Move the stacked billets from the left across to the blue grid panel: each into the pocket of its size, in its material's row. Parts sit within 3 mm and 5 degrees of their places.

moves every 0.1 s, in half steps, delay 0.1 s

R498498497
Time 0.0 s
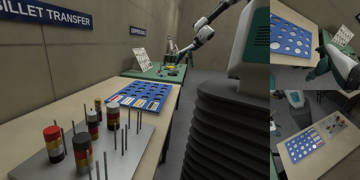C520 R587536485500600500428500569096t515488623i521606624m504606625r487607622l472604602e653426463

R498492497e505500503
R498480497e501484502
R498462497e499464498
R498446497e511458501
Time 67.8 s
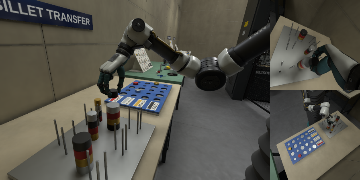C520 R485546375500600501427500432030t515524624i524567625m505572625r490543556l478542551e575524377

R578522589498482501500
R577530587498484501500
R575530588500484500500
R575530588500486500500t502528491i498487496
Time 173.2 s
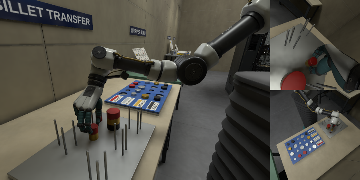C520 R465572353500600500469500405039t515519625i524574626m506572626r490540566l479539560e548522368

Rt500504500i500496500m500496500
Rt500504499i499497499m500496499
Rt502522493i498488497m500488495r500500498l500501498
R502498499t503529490i498486496m499486494r500500497l501500497
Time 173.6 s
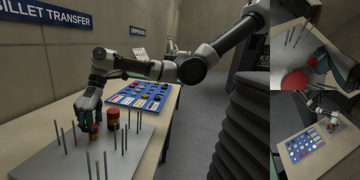C520 R466573353500600500469500405029t515524624i524567625m506567626r490540566l479539560e548523368

Rl501501497
Rt502530490i498484496m499484494r500500497l501501497
Rt502528490i498484495r500500497
R502492499t502527491i498485496m500485495l500500498
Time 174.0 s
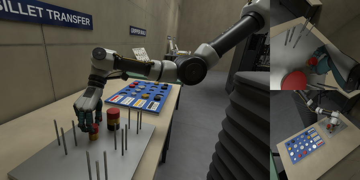C520 R465573353500600500469500405026t516526624i524566625m505566625r490540562l479540556e548523368

R503474500t501525492i498487496m500487495r500500497l500500498
R504448505500502500500t501522494i498489497m501489496l500500498
R504418512500504500500t501520494i499490497m501490496r500501497l500501498
R506398521500506500500t500518495i499491497m500491496l500501498
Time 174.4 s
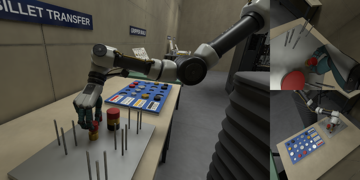C520 R466567354500600500468500405026t516525624i524566625m506566625r490540559l479540553e549523368

R508398527500508500500t500518495r500501498
R510412535500510500500t501519494m499490496
R515442560502518499500t501523493i498489497m500488496r499501499l500501499
R519466585500524500500t502527491i498487496m500486495
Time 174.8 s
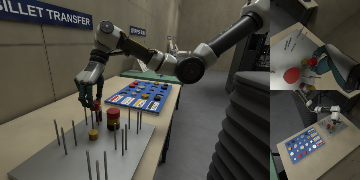C520 R467549360499600500462500407026t515525624i524566625m506566625r490541557l478541552e549523374

R523486607499530498500r499501499
R524492614499532498500t501521494i498490497m500489496r500501499
R527504614500534500500
R524514611500532500500t501520494m500490496
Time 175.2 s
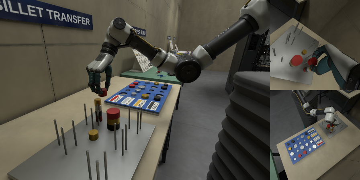C520 R471546381500600500444500417026t515525624i524566625m506566625r490542556l478542551e556526392

R526522610500532500500
R523522609502532499500t501519495i499491498r500501500
R524524611502532499500
R524524611500532500500
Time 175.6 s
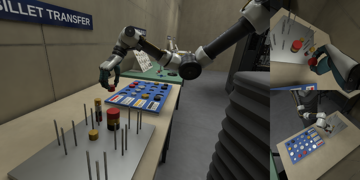C520 R476551403500600500427500432027t515525624i524566625m506566625r490543556l478542551e567525409

R526524613501532502500
R524524611501532502500
R524524611501532502500t501519495
R524524611500532500500m499491496
